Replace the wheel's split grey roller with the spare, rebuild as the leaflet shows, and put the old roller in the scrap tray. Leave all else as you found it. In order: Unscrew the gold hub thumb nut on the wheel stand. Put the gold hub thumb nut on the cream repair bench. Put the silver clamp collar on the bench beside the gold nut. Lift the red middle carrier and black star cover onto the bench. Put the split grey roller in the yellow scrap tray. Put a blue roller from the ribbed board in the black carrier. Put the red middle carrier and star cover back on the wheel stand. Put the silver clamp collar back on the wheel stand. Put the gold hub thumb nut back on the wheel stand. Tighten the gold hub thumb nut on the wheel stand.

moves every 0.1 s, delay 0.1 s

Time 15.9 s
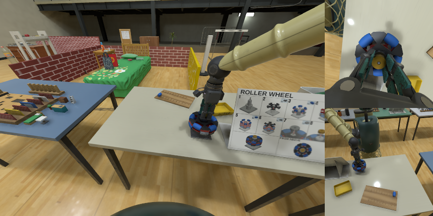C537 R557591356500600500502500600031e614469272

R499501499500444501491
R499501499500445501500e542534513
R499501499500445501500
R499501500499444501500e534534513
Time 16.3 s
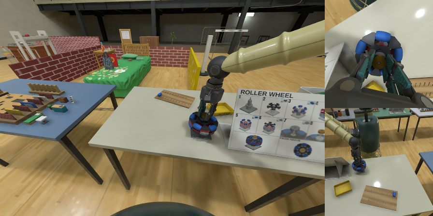C537 R557591356501600500428500570031e632482277

R499500500499444501500e530534513
R499500499500445501500e527532512
R499501499500445501500
R499501499500445501500e520528511
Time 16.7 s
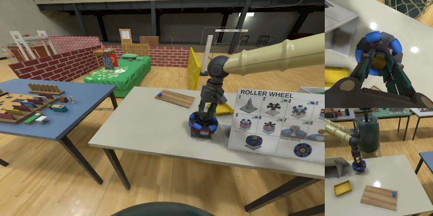C537 R557591356500600500400500494031e644496282

R499500500499445500500
R499500500499445500500e516526510
R499500500500445501500
R499500500500445501500e513524509
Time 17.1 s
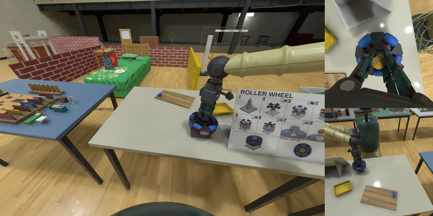C537 R557591356501600500436500423031e651506286

R499501500500444501500
R499500500499445500500e510520508
R499500500499447500500
R499500500499448500500
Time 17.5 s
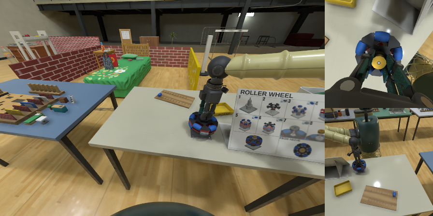C537 R557591356500600500513500401031e656515290

R499500500500448500500e506516507
R499500500500447500500
R499500500499447500500e505516507
R499500500499448500500
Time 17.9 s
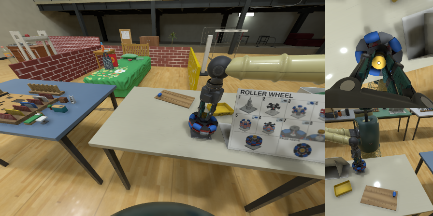C537 R557591356500600500579500439031e659522292

R499501500500448500500
R499501500500448500500e504513506
R499501500500448500500
R499501500500451500500
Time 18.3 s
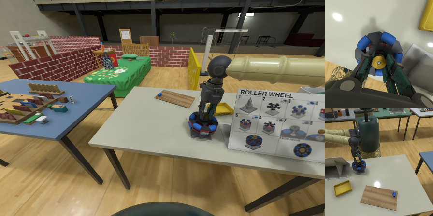C537 R557591356500600500599500512031e660528295

R499501500500469500500
hold
hold
R499501500500500500500
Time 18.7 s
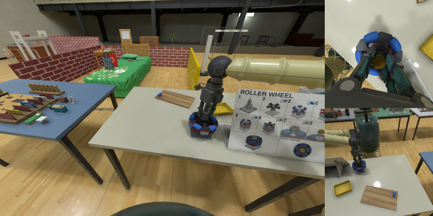C537 R557591356500600500588500548031e661530296

hold
R499501500500504500514
R499501500500522500511e500499499
R499500500500542500500
R499499500500551500500
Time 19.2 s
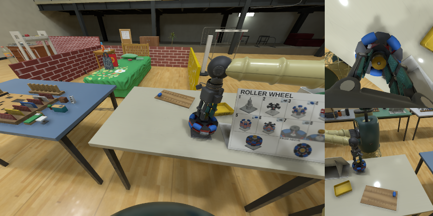C537 R557591356500600500596500528042e661530295

R499499499500552500500e497489496
R499500499500552500500
R500500500500552500500
R500499500500553500500e494486495
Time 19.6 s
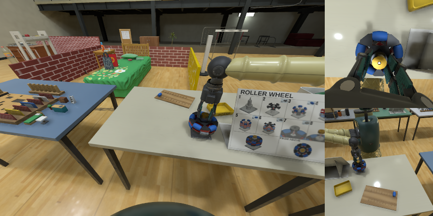C537 R557591356500600500588500452042e660525294

R499499500500552500500
R500500500500552500500e494486495
R500499500500552500500
R500499500500553500500e493484494
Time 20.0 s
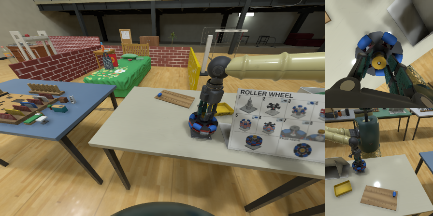C537 R557591356500600500528500404042e657519291

R499499500500554499500
R499500500500554499500e490482494
R499499500500555500500
R500500499500555500500e489480492
